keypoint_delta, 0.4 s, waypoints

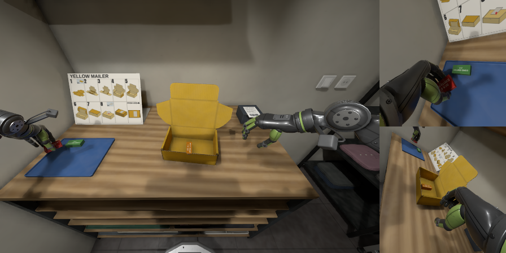R 227 330 317, -21 97 14, -78 -25 58, 40, tips 15 19 124, 21 73 126, 4 74 126, -12 75 122, -28 76 109. L -601 416 372, -1 100 0, 69 1 -73, 34, tips 16 -20 124, 21 -69 125, 4 -69 125, -13 -68 122, -28 -66 109. Base. Head 0 40. Camera 502, 0 64 77, 100 0 0

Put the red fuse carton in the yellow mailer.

R499500500t500500500i500500500r500500500l500500500 L509488500489500510510500490t500475493i500516496m500508498r500504499l500502500 B500500500
